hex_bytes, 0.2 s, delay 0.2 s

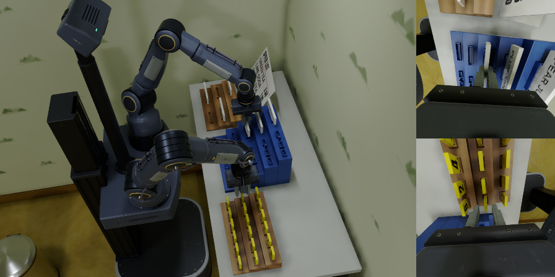R 23 1267 831, 0 100 0, -99 0 -13, 29. L 56 1214 1128, 0 100 0, 99 0 13, 7. Base. Camera 1370, -6 75 65, 100 8 0

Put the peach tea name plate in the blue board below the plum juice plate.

800800800800800800BD97F8800811800800800FFF800800800
